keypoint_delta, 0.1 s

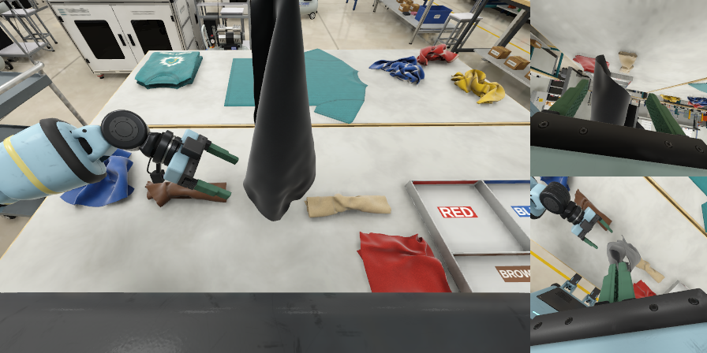R 16 28 299, -17 97 17, 61 -3 79, 2. L -82 368 290, 83 55 -7, 8 0 100, 89. Base. Head 0 52. Camera 1359, 0 79 62, 100 0 0

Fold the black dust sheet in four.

R501500499496500499501499506 L522503499500500496501501505 B500500500 E500500
